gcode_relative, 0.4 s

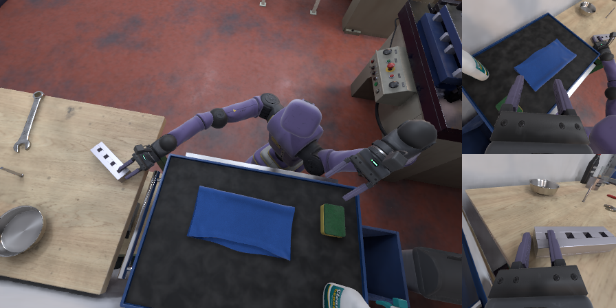R 716 -199 40, 99 4 -12, 7 -96 27, 28. L 288 246 312, 84 -5 -55, -6 -100 0, 50. Camera 590 200 769, -28 -31 -91, -82 58 5

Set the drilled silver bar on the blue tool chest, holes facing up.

T1 G91 G1 X-5.5 Y-5.6 Z1.4 A0.1 B1.1 C0.1 S26.1
T2 G91 G1 X-0.3 Y0.6 Z-0.1
